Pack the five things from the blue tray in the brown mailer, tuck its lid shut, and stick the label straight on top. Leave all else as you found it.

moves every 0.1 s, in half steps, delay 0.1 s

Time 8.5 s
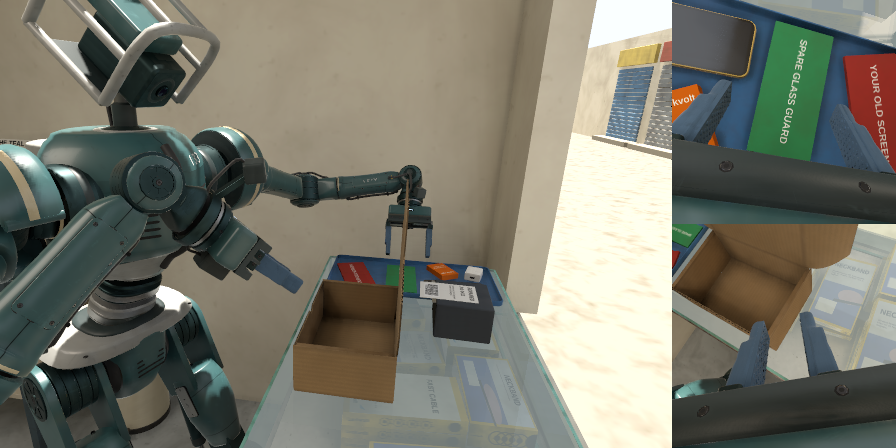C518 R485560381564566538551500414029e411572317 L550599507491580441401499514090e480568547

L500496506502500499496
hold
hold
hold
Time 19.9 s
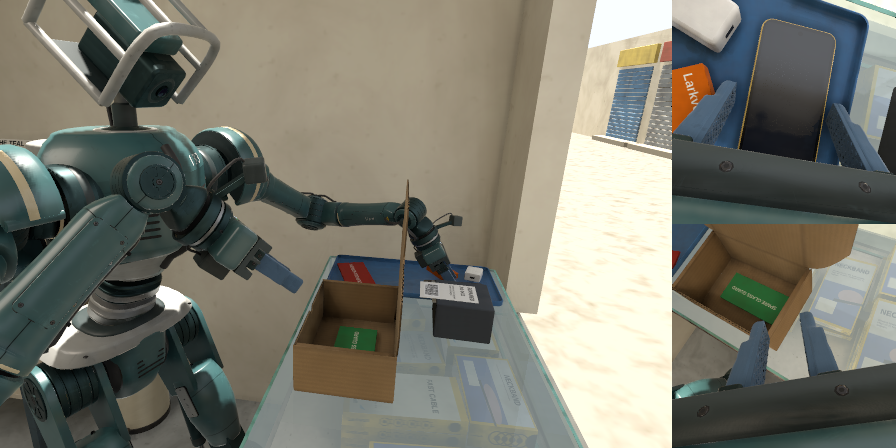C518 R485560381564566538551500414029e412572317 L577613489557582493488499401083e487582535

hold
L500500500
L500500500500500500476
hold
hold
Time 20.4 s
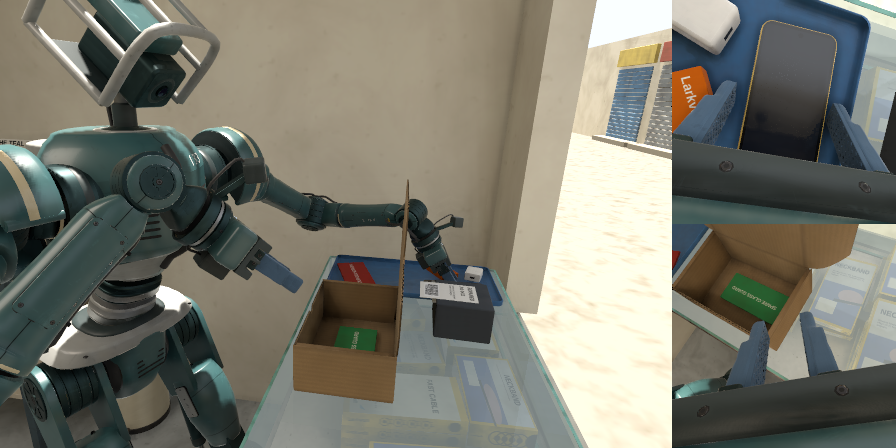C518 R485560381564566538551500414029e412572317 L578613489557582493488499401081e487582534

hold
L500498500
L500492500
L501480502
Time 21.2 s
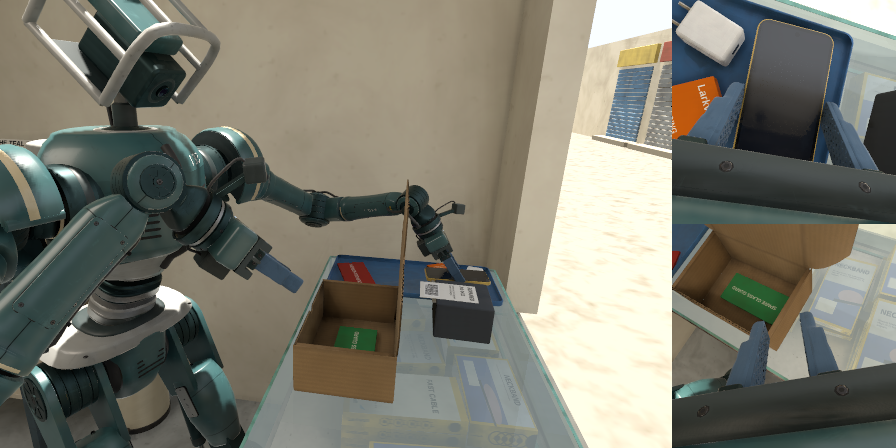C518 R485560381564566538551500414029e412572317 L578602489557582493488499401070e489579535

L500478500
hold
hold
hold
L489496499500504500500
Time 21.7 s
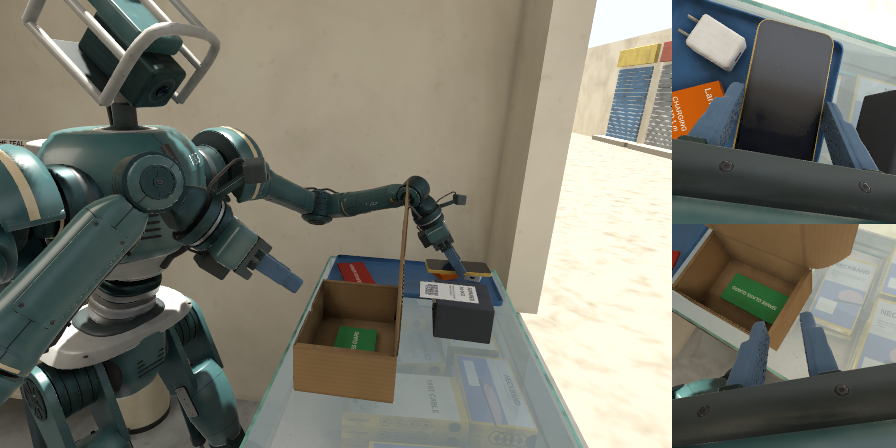C518 R485560381564566538551500414029e412572317 L578599489557582493488499401070e490578535

L477494499500510500500
L459488495500520500500
L445486491500530500500
L437482491500534500500
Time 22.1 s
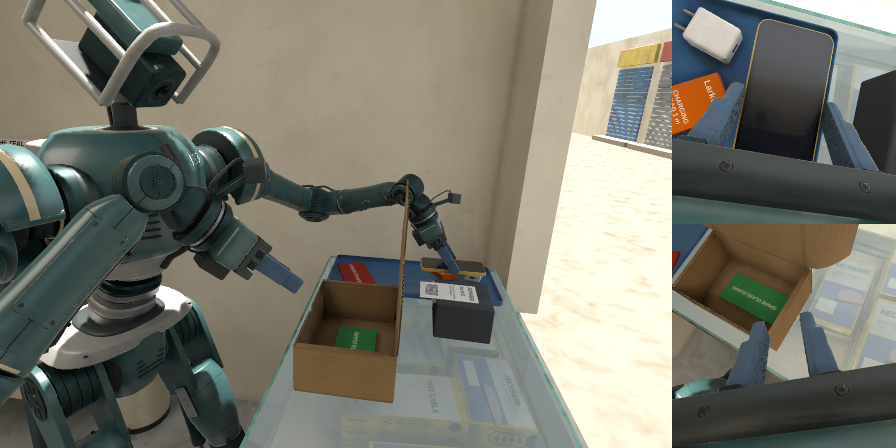C518 R485560381564566538551500414029e412572317 L573598488556582488480499402070e487576539

L433482492500536500500e452508527
L431484493500538500500
L431484493500538500500
L431482491500536500500
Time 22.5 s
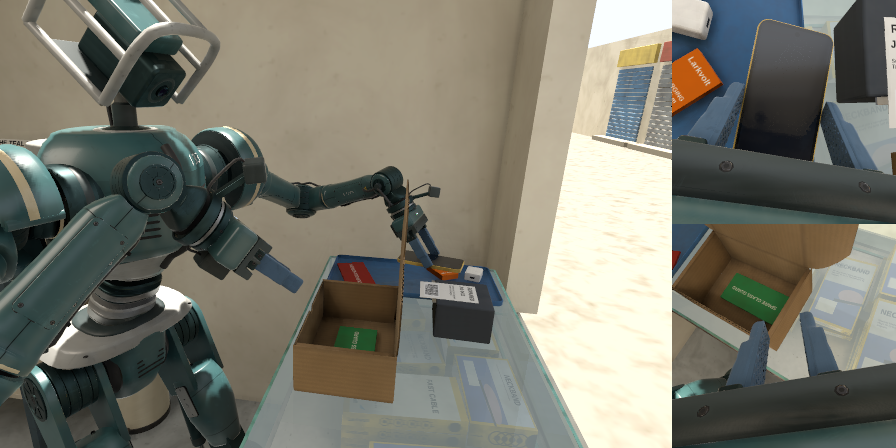C518 R485560381564566539551500414029e412572317 L557594487550582472452499412070e474578545

L429484492501536502500
L427484494501538502500
L427482494500538500500
L428482490500538500500
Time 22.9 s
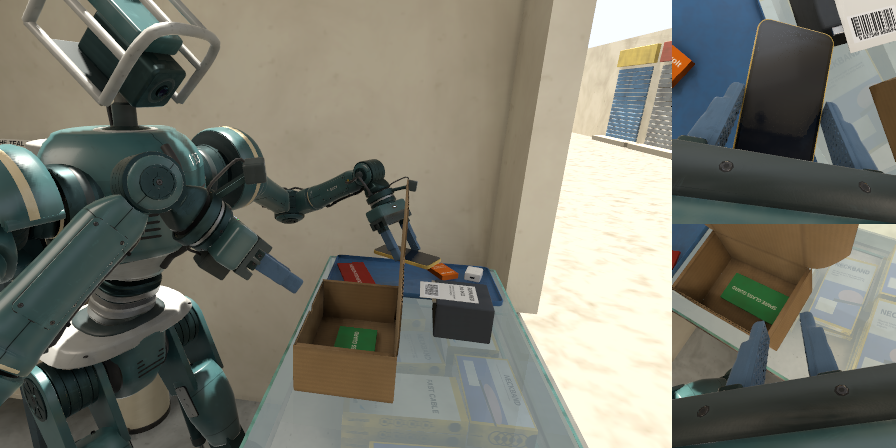C518 R485560381564566539551500414029e412572317 L544591485542582461432499427070e468582546

L430484481501538502500
L431486472499536502500
L432486466498536501500
L434488459500536500500
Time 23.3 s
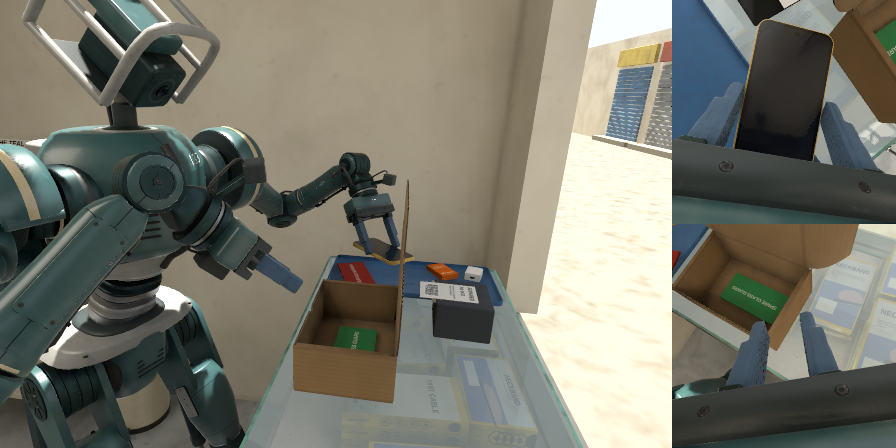C518 R485560381564566538551500414029e412572317 L529587482529582451415499448070e462585546

L440490451500536500500
L455494432500534500500
L471498415498532501500
L485504404498528501500
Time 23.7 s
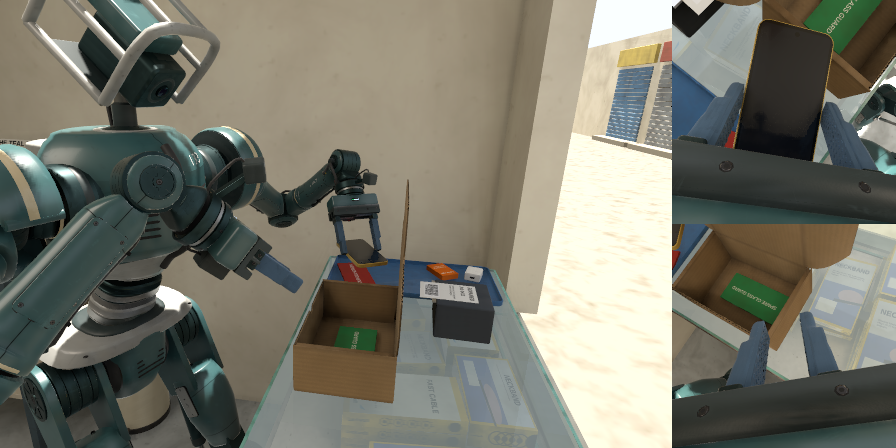C518 R485560381564566538551500414029e412572317 L517585470516582445404500472070e465583546

L491506405498524501500
L495506418500520500500e576396505
L497504440500514500500e559406502
L500504456498510501500e542456488
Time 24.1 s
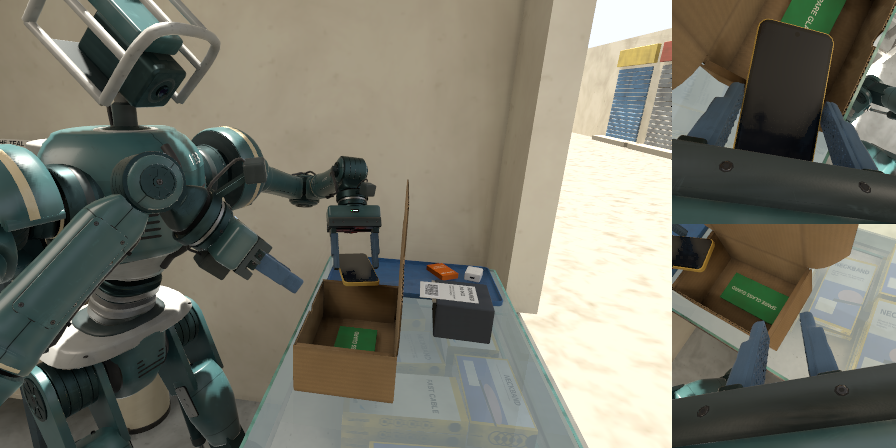C518 R485560381564566538551500414029e412572317 L514587449504582444400499492070e484561547

L501504460498510501500e537516470
L502504456498512501500e538556451
L502506435498516501500e550582421
L498508409499522498500
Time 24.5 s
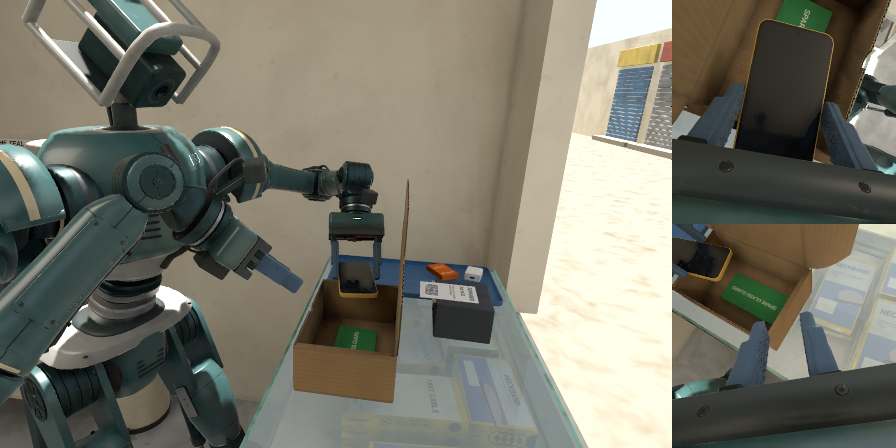C518 R485560381564566538551500414029e412572317 L514588441499582443400499499070e490566541

L495520406499522498500
L493538421500518500500
L494562445500512500500
L498578465
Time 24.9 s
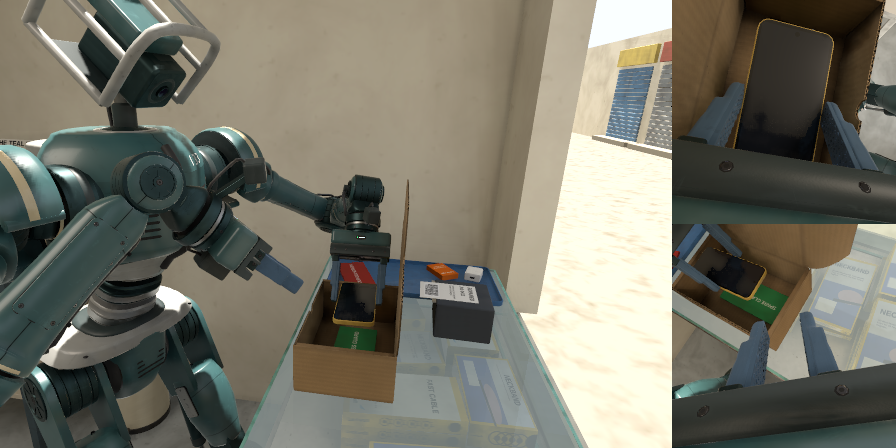C518 R485560381564566538551500414029e412572317 L513593423491582444401499515070e501581520

L498576480
L497562490
L497540497
L498520501
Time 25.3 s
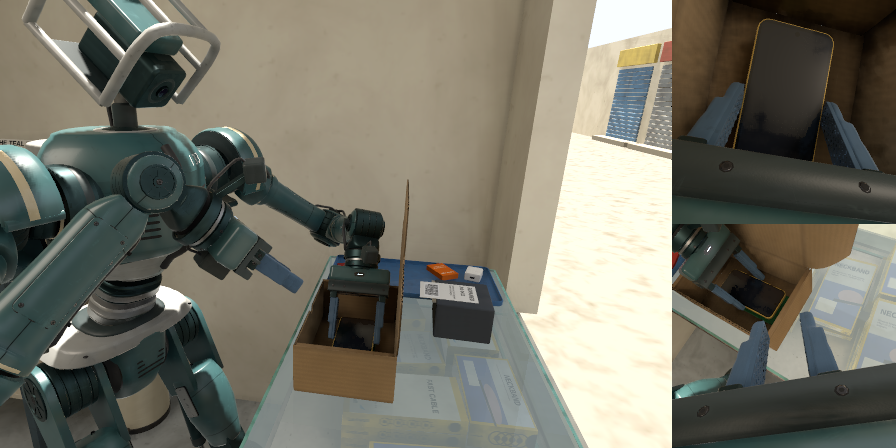C518 R485560381564566538551500414029e412572317 L512608417490582444401499517070e498587517

L501506502
L501502502
hold
hold
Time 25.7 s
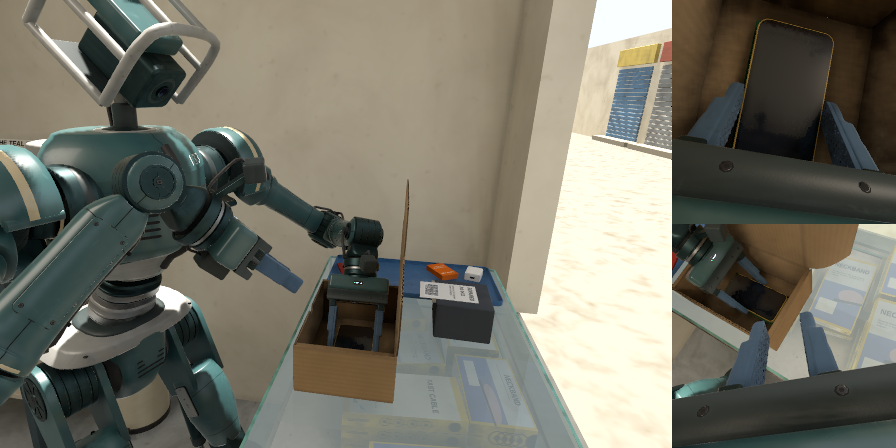C518 R485560381564566538551500414029e412572317 L512611417490582444401499517070e497588517

L500500500500500500514
hold
hold
hold
L498496501
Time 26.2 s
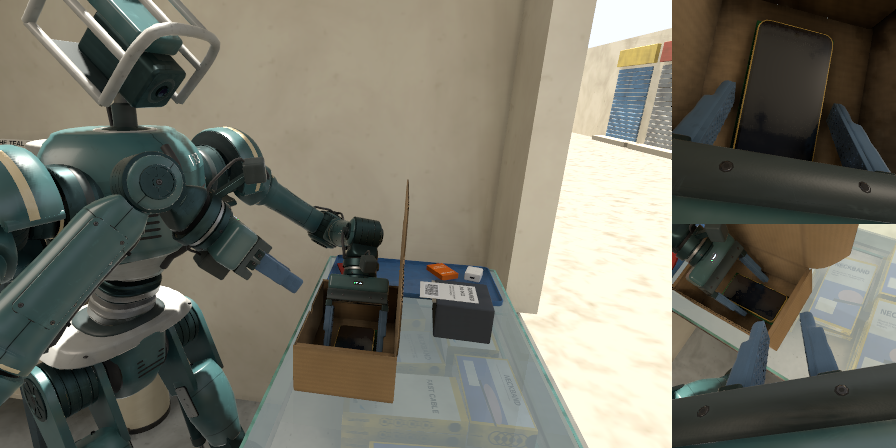C518 R485560381564566538551500414029e412572317 L512611417490582444401499517084e497588517

L498488501
L499472502
L501450510
L502434522
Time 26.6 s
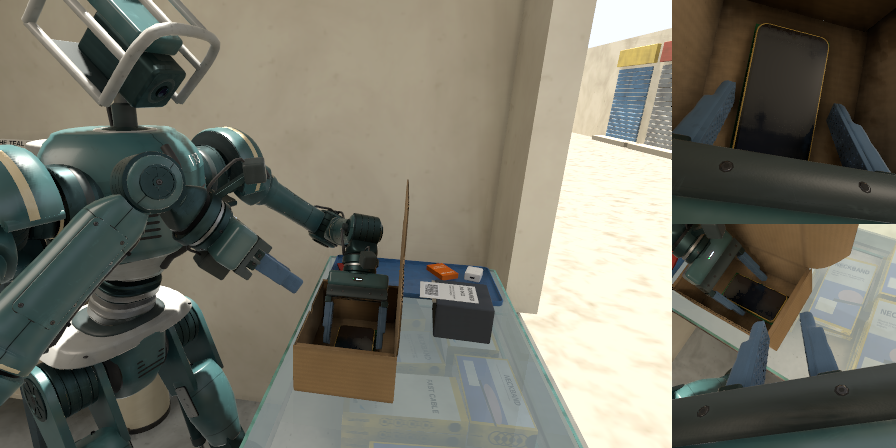C518 R485560381564566538551500414029e412572317 L512608417490582444401499517084e498587517

L504432541500498500500
L505442561500494500500
L507458581500488500500
L506472586501486502500e457442590
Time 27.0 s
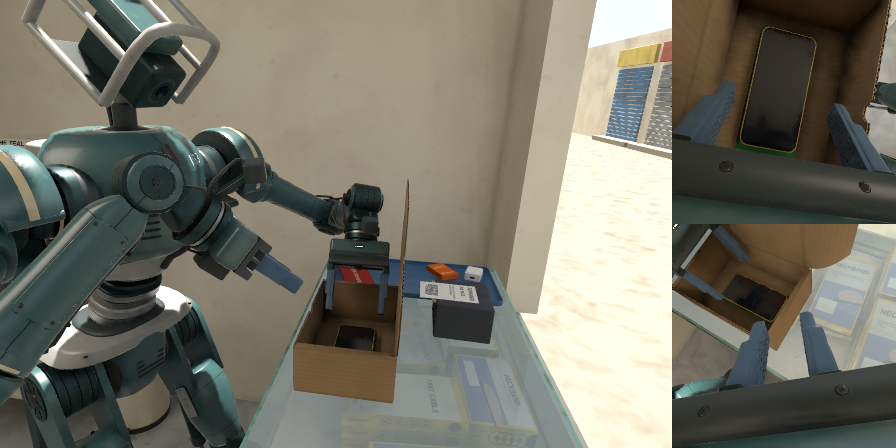C518 R485560381564566538551500414029e412572317 L512594426491582443401500515084e499579524

L504482570501490502500
L504488551500492500500
L505490546500492500500
L503490547500492500504e462442549
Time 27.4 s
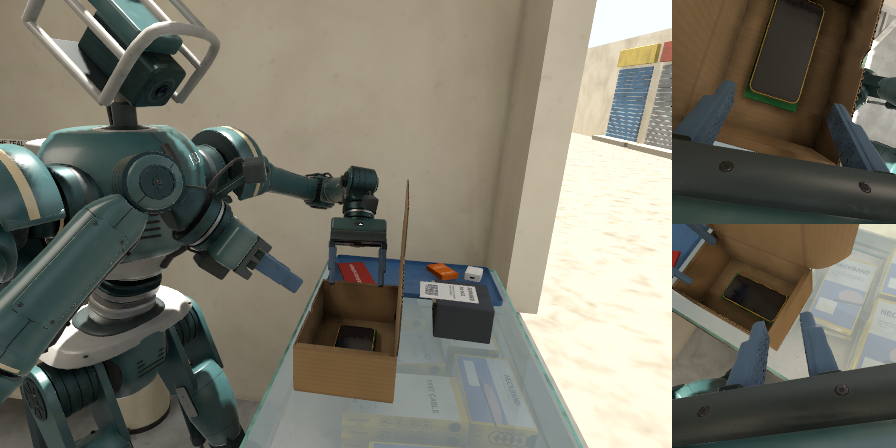C518 R485560381564566539551500414029e411572317 L514590441496582443400499506084e491567540

L501490546500494500500e460484533
L503492545500494500500e458538514
L504492549500492500500e455570503
L504492549500492500500e458568498
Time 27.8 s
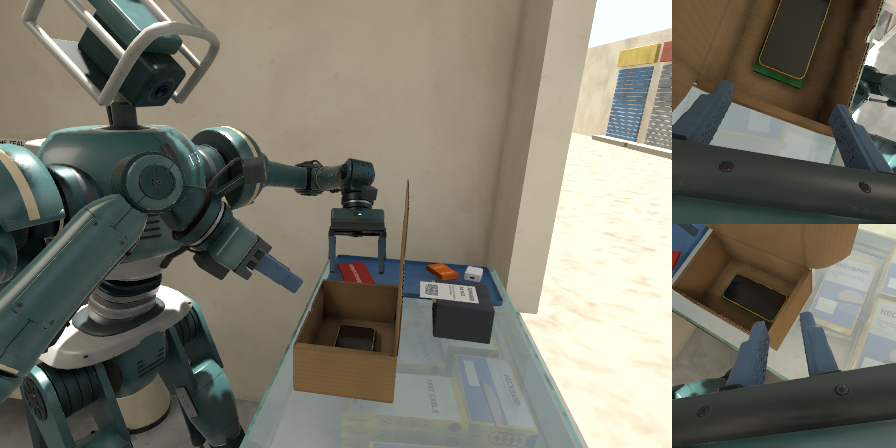C518 R485560381564566539551500414029e411572317 L514587452500582442400499500088e480567548

L503494562500490500500
L505500582501490502500
L506512598502492501503
L505522601502494499500
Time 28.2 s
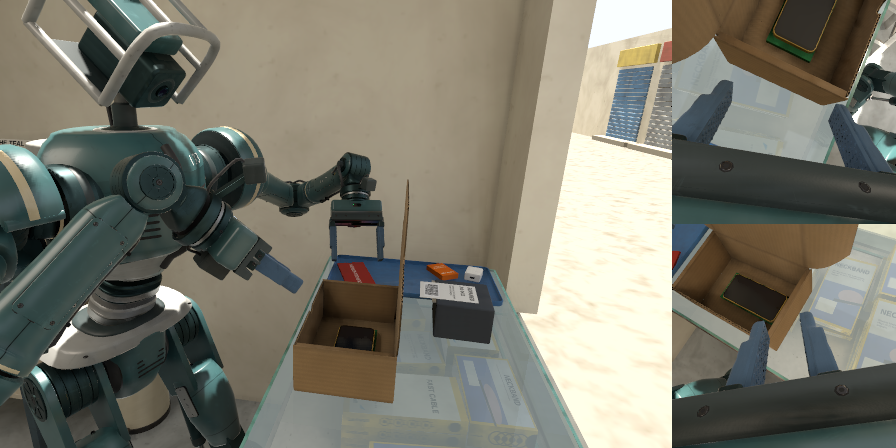C518 R485560381564566539551500414029e412572317 L515586468503581442400499493088e466581547

L504530601502494499500
L502532599501494502496e432518503
L502530599501496502500e436494515
L503528603501496502500e441478519
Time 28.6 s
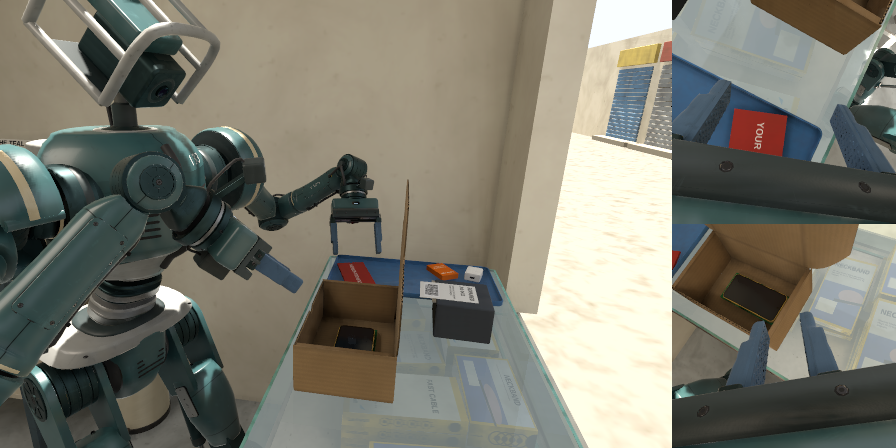C518 R485560381564566539551500414029e412572317 L516591486506581442401499489091e454587547

L504526599502496499500e454484513
L501524589502496499500e466496504
L500520571
L502514549500498500500
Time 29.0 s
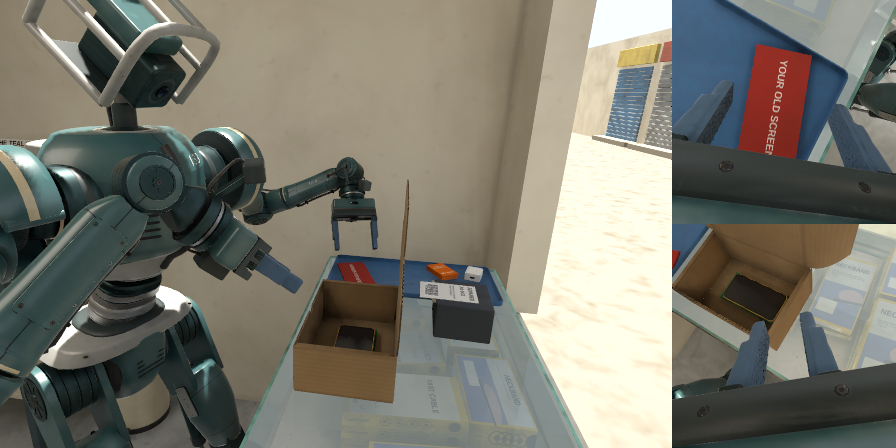C518 R485560381564566538551500414029e412572317 L517596507507582443401499487087e444584549

L502508529501498502500
hold
hold
L499504498
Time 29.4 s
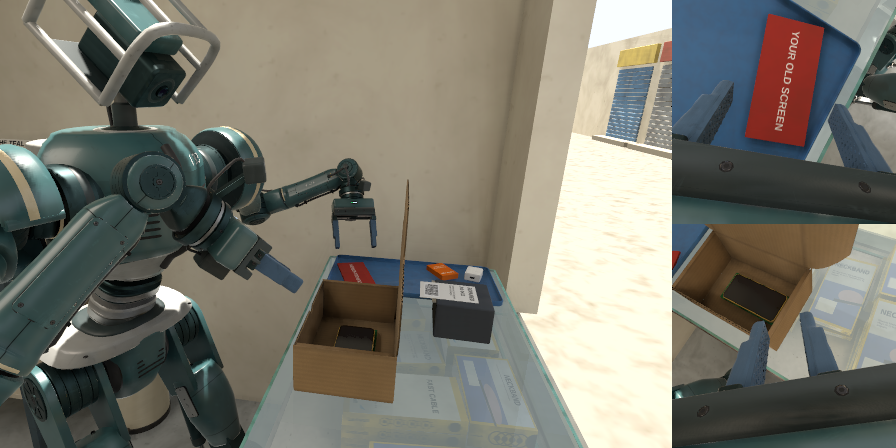C518 R485560381564566538551500414029e412572317 L517598515507582443401499485087e443584549

L502514491
L503528480
L503544468500498500500
L503552460
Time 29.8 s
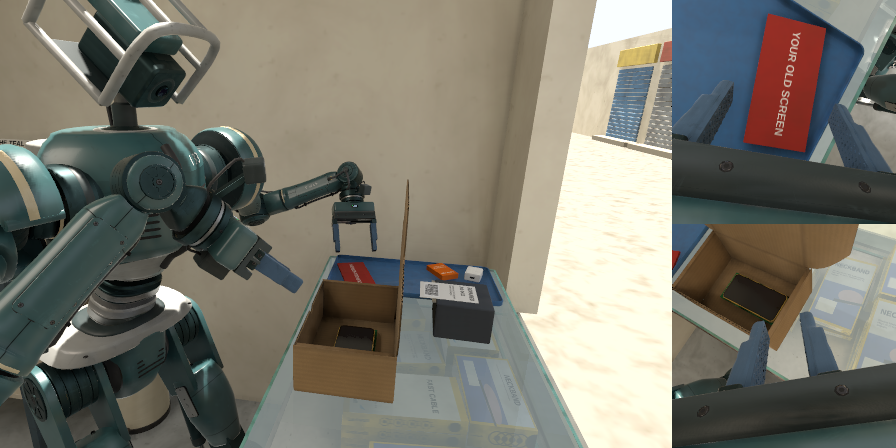C518 R485560381564566538551500414029e412572317 L517601513507582443401499485087e442585549

L504546465
L505536476
L504524484
L502514491
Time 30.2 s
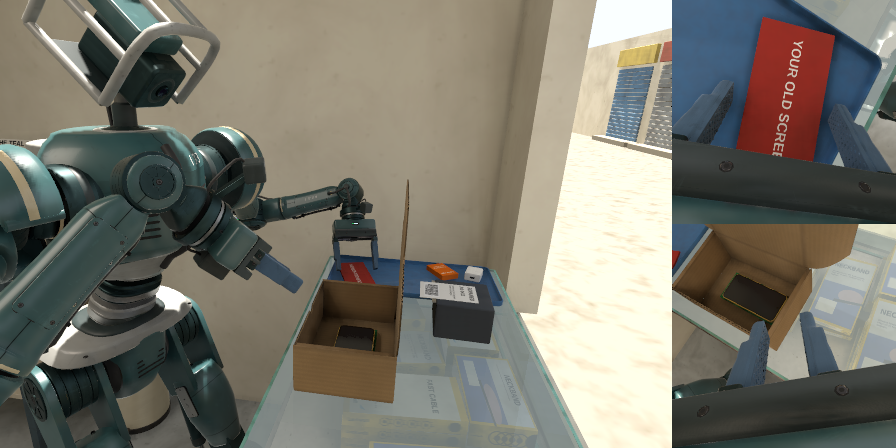C518 R485560381564566538551500414029e412572317 L518612505508582443401499485087e441588547

L501506496
hold
hold
L500500500500500500475
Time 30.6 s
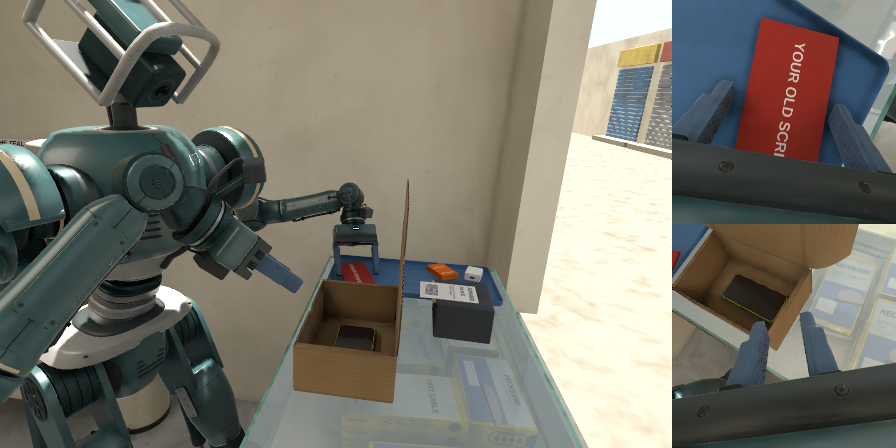C518 R485560381564566538551500414029e412572317 L518613504508582443401499484087e441588546

hold
hold
hold
L500498500
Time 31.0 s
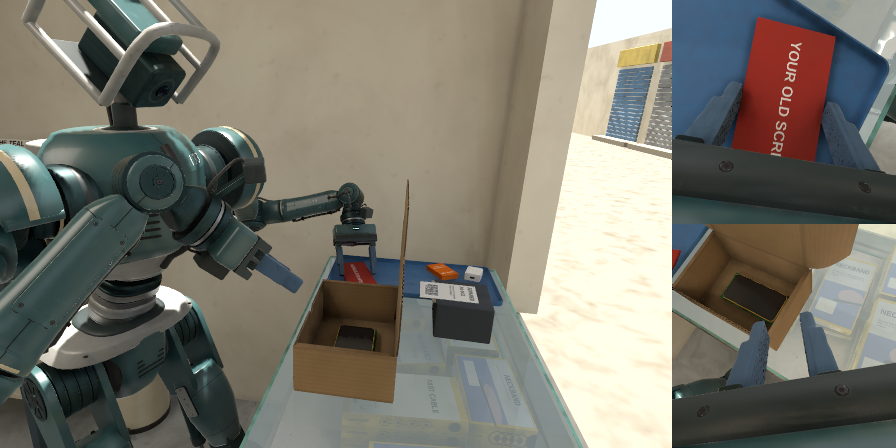C518 R485560381564566538551500414029e412572317 L518613504508582443401499484073e441588546

L500492500
L500482500
L499460502
L499442502
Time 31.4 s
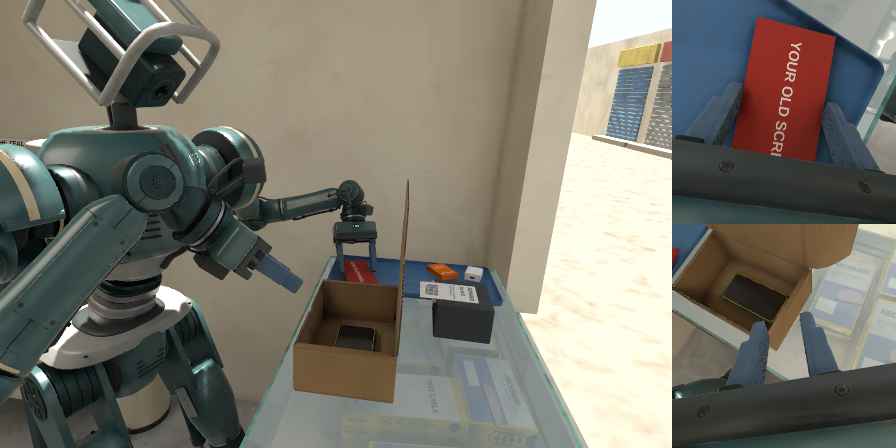C518 R485560381564566538551500414029e412572317 L518609504508582443401499484073e442587547

L500444500
L501456498
L500476500
L500492500
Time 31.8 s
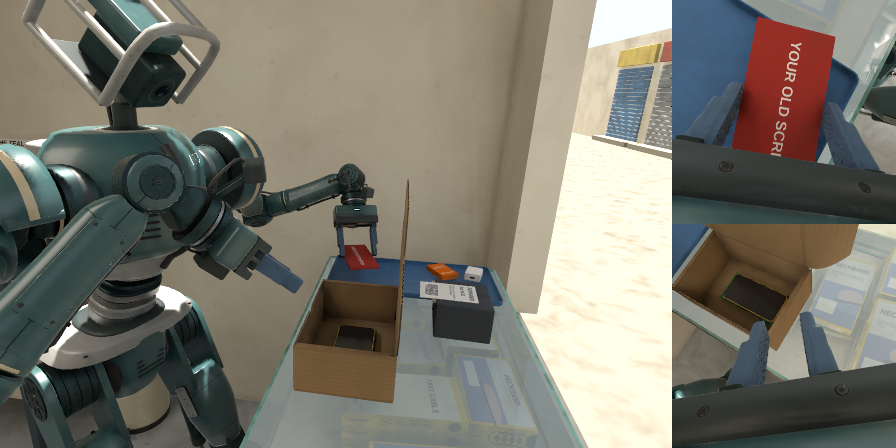C518 R485560381564566538551500414029e412572317 L518599504508582443401499484073e445585549

hold
hold
L503494489495498497500
L506488471491498496500
L511478445484502496500
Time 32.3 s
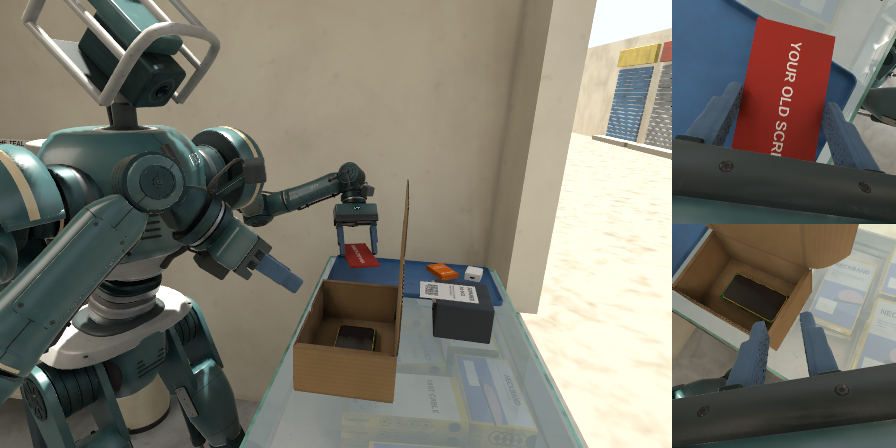C518 R485560381564566538551500414029e412572317 L519599503509581442401499484073e445585548

L513468423479506498500
L504464413480516497500
L494464410487524498500
L488468410491528498500
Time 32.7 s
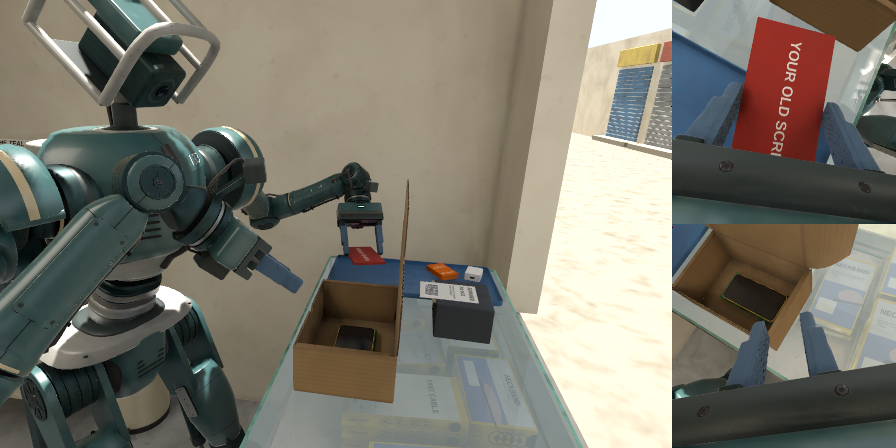C518 R485560381564566538551500414029e412572317 L520593489507573432401499490073e451586547

L487472412496530499500
L486478410500526500500
L489482405502518499500
L492486402504512499500
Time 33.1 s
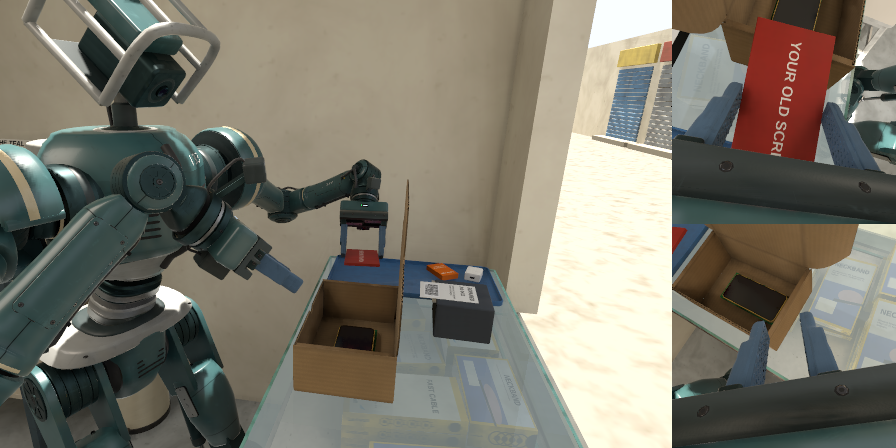C518 R485560381564566538551500414029e412572317 L518587469492571430401499510073e466580548

L494490402504506499500e584404501
L496496422504502499500e567400501
L495498447504502499500e548426494
L497500461502500499500e533472486
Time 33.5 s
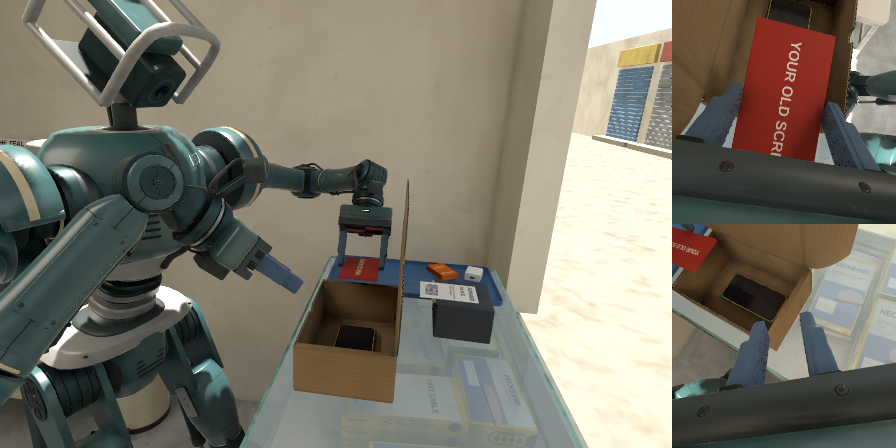C518 R485560381564566538551500414029e412572317 L516585449488573433401499516073e482561548

L498502463502500499500
L496502459504500499500
L494506443506500498500
L489514420510500499500
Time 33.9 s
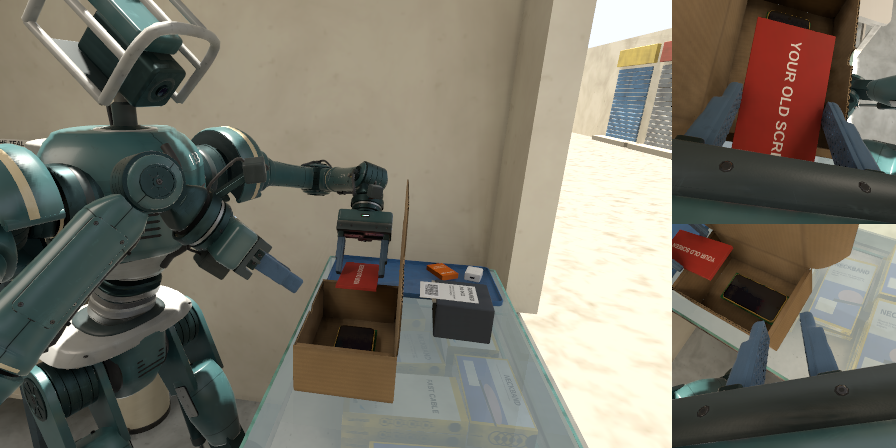C518 R485560381564566538551500414029e412572317 L515585441488575435401499517073e490562543

L487526412514500498500
L489540420513500496500
L491560440508500498500
L493574462504500499500
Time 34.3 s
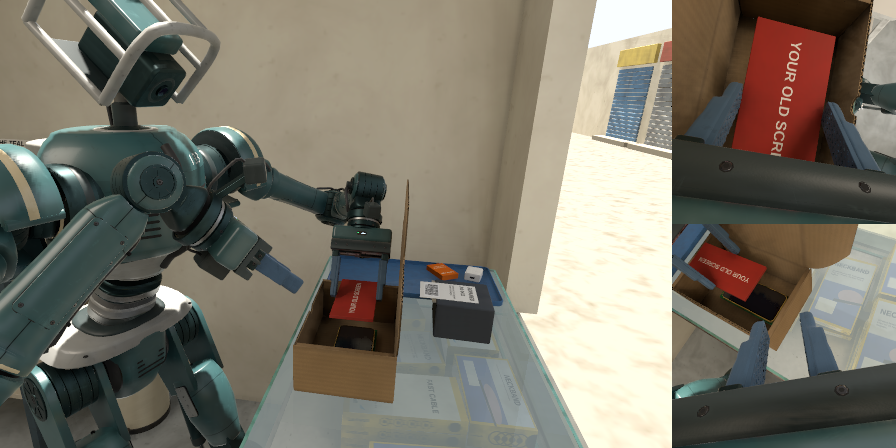C518 R485560381564566538551500414029e412572317 L512591423489581442401499517073e501577522

L496574478
L499560488
L499540496
L500522500
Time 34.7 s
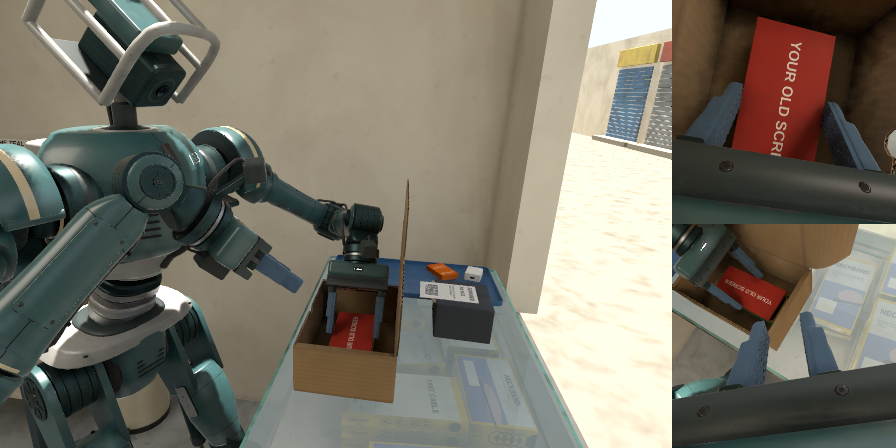C518 R485560381564566538551500414029e412572317 L511607417490582444401499517073e499584518

L501510502
hold
hold
hold
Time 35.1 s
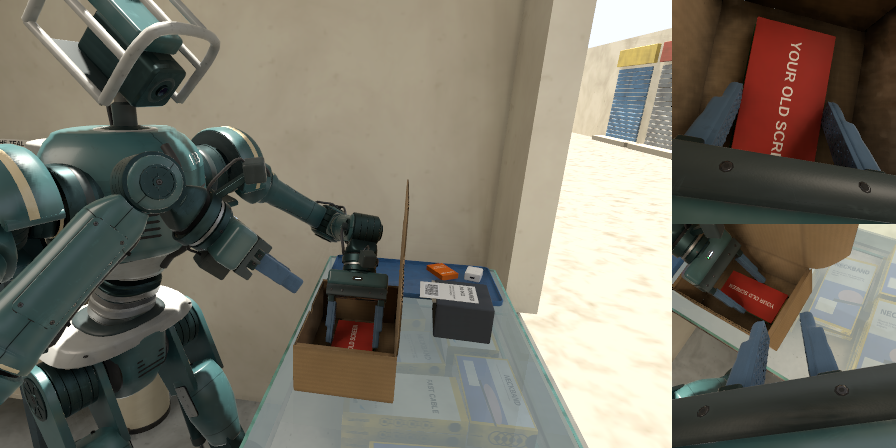C518 R485560381564566538551500414029e412572317 L511609417490582444401499517073e499584518

hold
L500498500500500500514
hold
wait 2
L500498500
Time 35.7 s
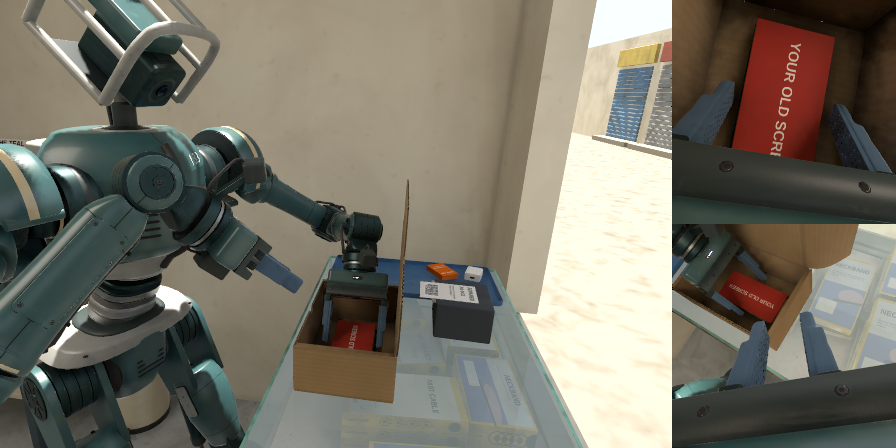C518 R485560381564566538551500414029e411572317 L511609417490582444401499517087e499584518

L500490500
L501474504
L502450514
L504432528500496500503
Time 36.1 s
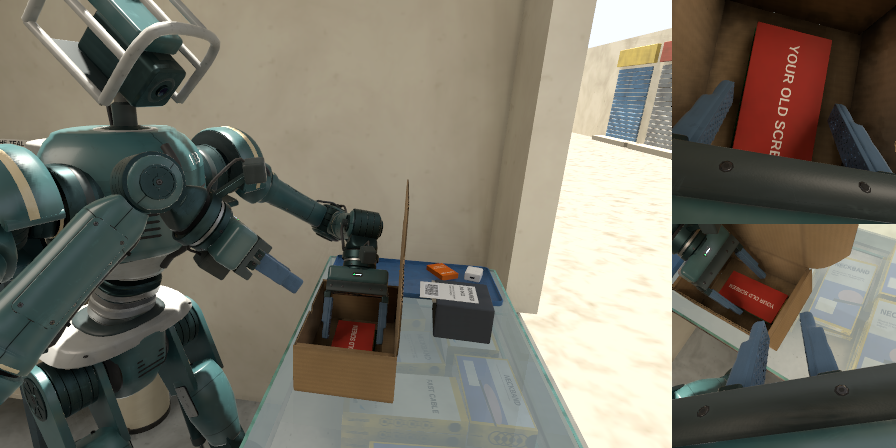C518 R485560381564566538551500414029e411572317 L511606417490582444401499517087e500583518

L507432554500490500500e496462545
L508444577500486500493
L506460592500480500500
L503472597501476502496
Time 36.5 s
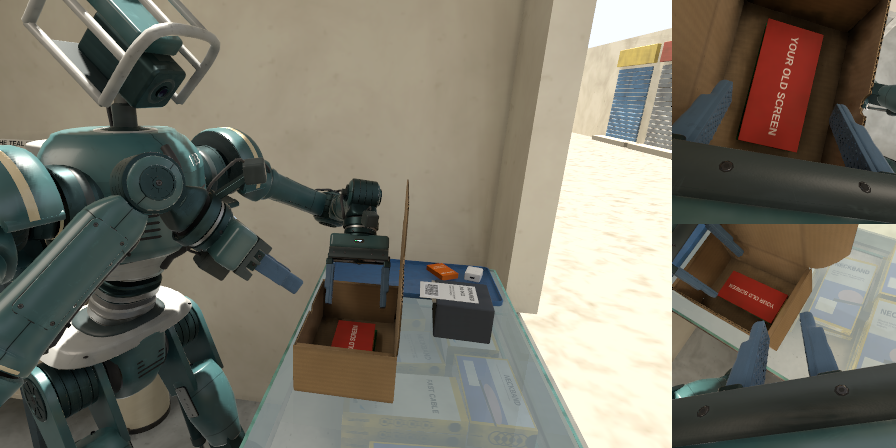C518 R485560381564566538551500414029e412573317 L513593428494582443401500511085e499575528

L502484577501480502500
L502488556500486500500
L500490544500490500500e457322538
L502490543500488500500
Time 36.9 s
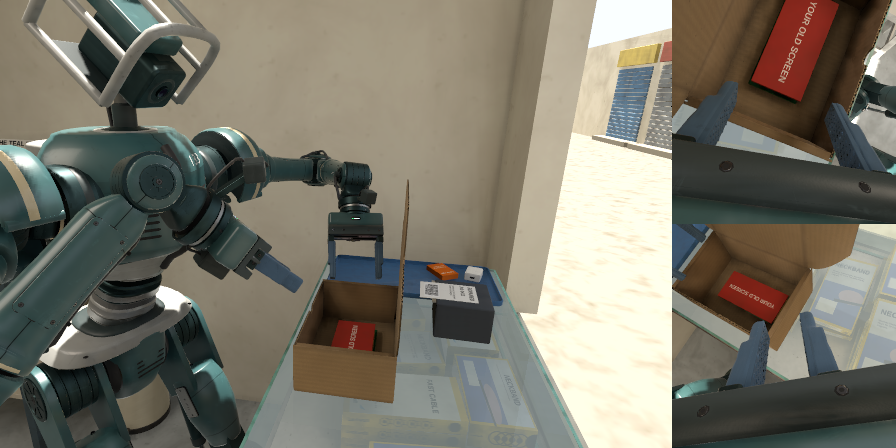C518 R485560381564566539551500414029e412573317 L513588445502582443400499496081e487549547

L507486552500484500500
L508484579500480500503
L513480600500474500497
L514478606500472500500
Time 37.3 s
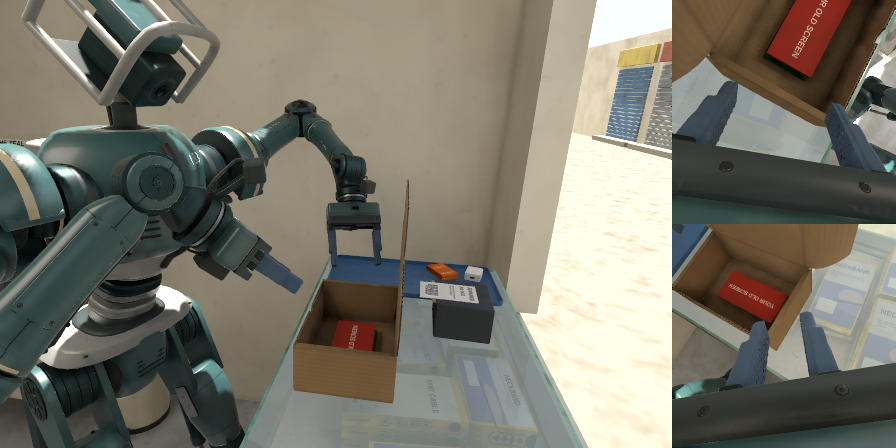C518 R485560381564566539551500414029e411572317 L515585461510582443402499482083e467512551

L523484601500476500496
L542500592500486500500
L560514583502492501500
L574522574
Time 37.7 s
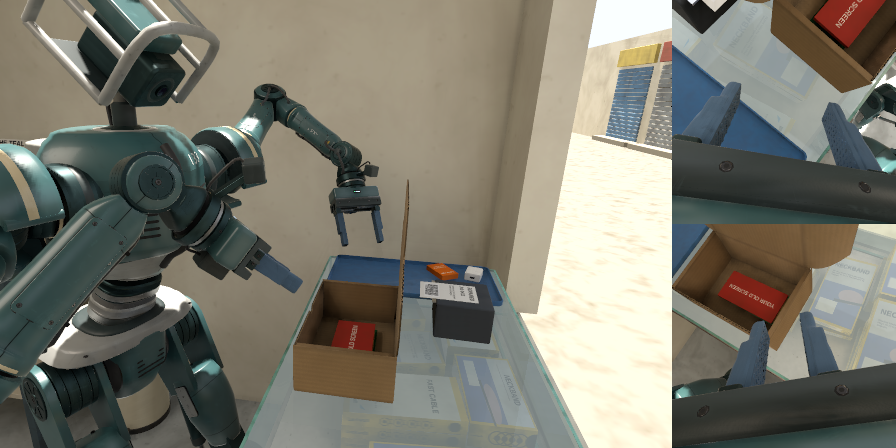C518 R485560381564566539551500414029e411572317 L522582482519581445406499467075e455512554

L581524570502498499497
L582524568500500500500
L583524570
L585526569
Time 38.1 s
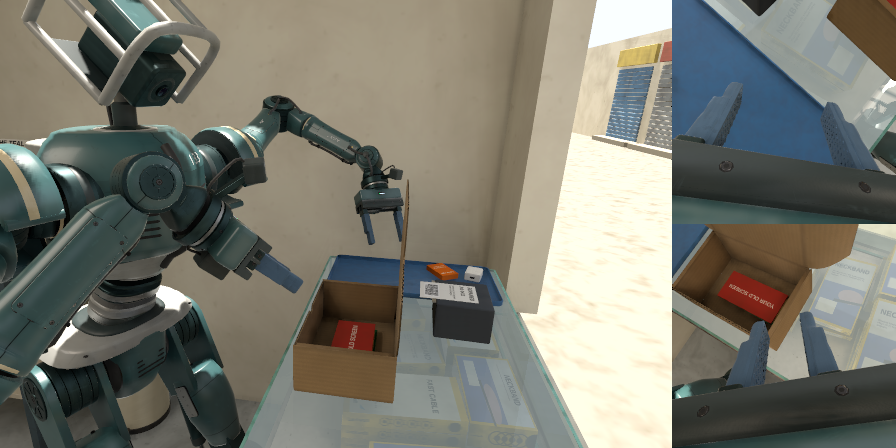C518 R485560381564566538551500414029e411572317 L539587497519582445406499466072e464521555

L585528569502498499497
L584528567
L582528568
L581526564
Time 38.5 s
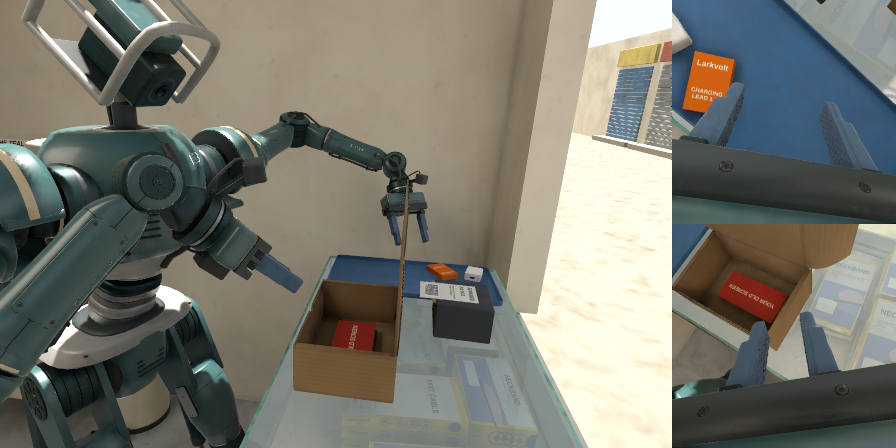C518 R485560381564566538551500414029e411572317 L555592510519582446406499466069e473529554

L570522554
L551516539
L531510522500498500503
L515504508
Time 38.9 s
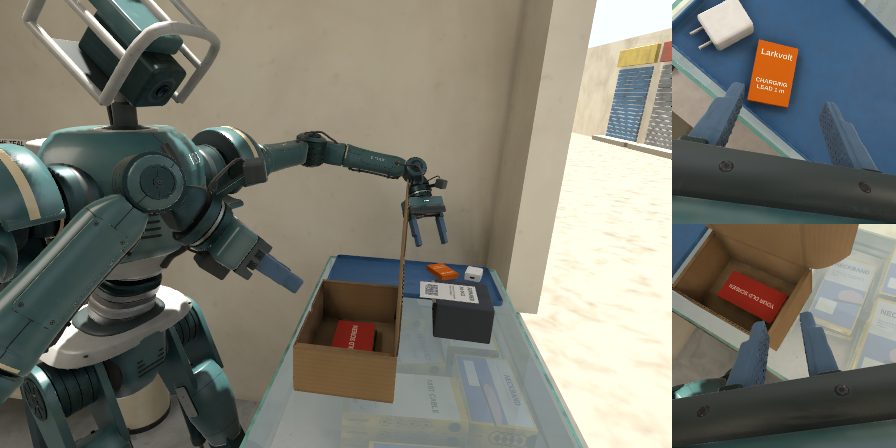C518 R485560381564566538551500414029e411572317 L571597522519582445406499466070e485543549

L503502503502498499496
hold
L500500500
hold
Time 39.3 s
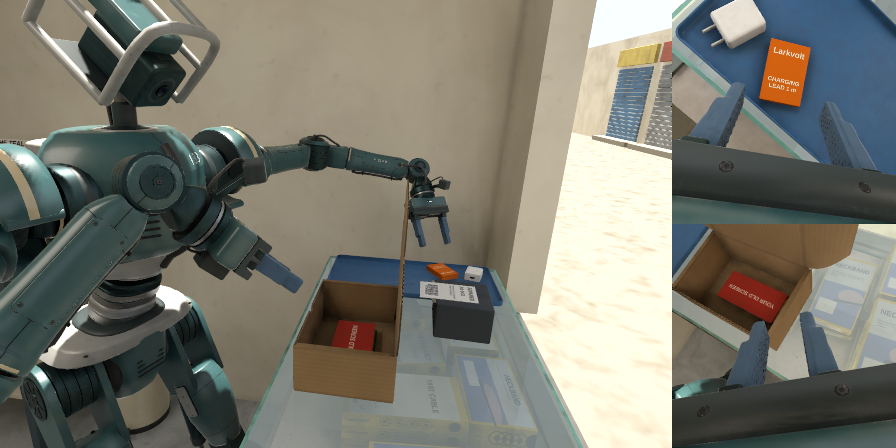C518 R485560381564566538551500414029e411572317 L572598523519582446406499465068e485543549

hold
hold
L504514486
L511532474500502500500
L517546464
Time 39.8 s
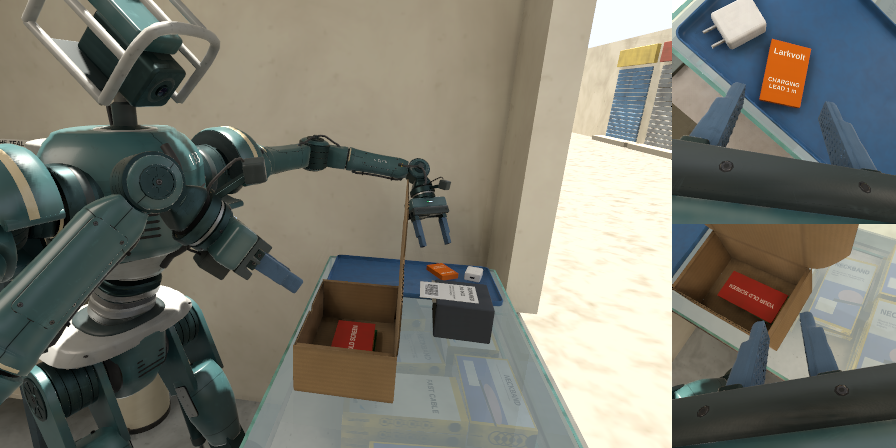C518 R485560381564566538551500414029e411572317 L572599522520582446406499465068e486543548

L518548463
L514542469
L510534476
L508524483
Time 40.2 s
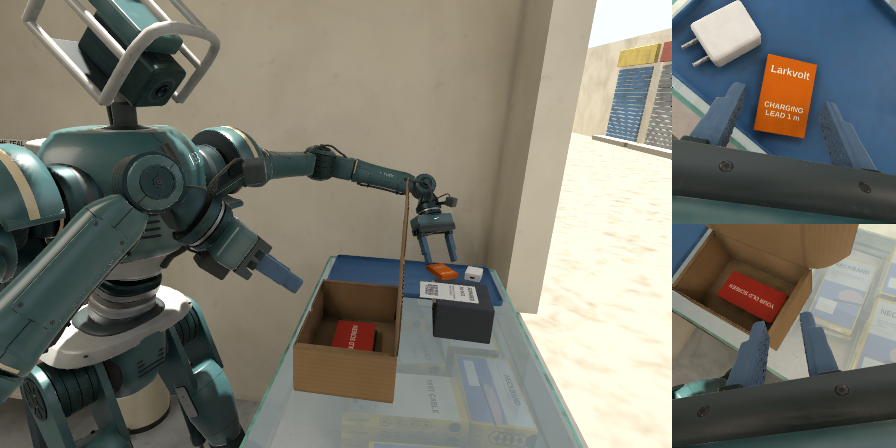C518 R485560381564566538551500414029e411572317 L576609514519582446406499466068e491550545

L505516488
L500508494
L499504498
hold
